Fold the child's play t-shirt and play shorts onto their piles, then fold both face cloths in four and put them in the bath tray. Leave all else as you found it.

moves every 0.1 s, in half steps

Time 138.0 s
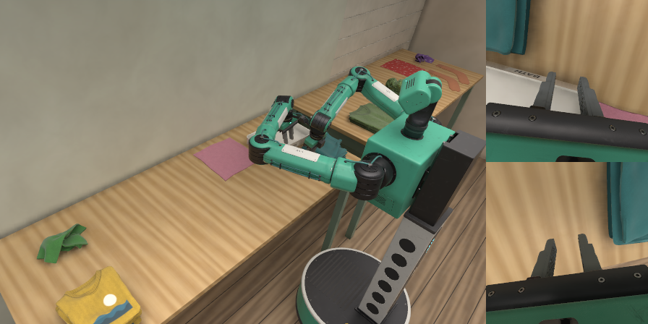C538 R598753590500597524570483569032e653680648 L575753615524597500430517431032e532704527

B519567500
B519567501
B518565501
B517561500
B516556500
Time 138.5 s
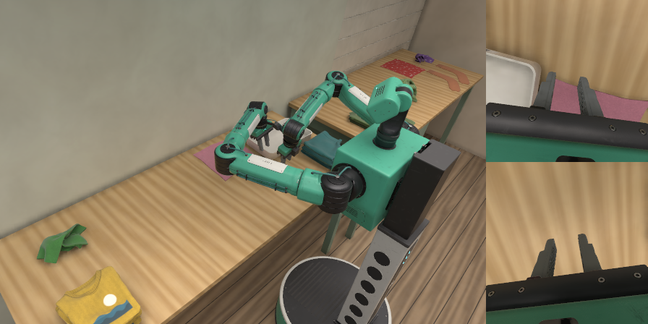C538 R564753571501597524570482569032e622680631 L541753596525597500430518431032e500704510

B514549500
B512542501
B509532500
B506521500
B503510500
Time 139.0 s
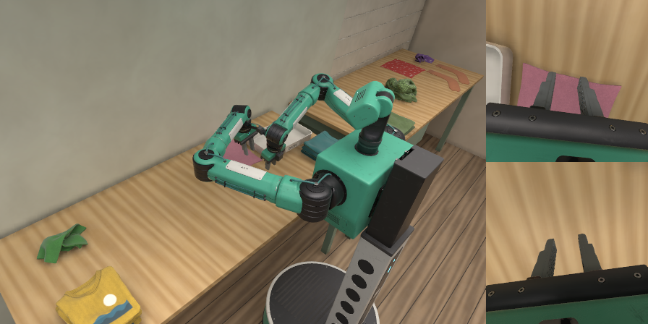C538 R547753563501597525570482569032e604680621 L524753588525597500430518431032e482704500

hold
hold
hold
hold
hold
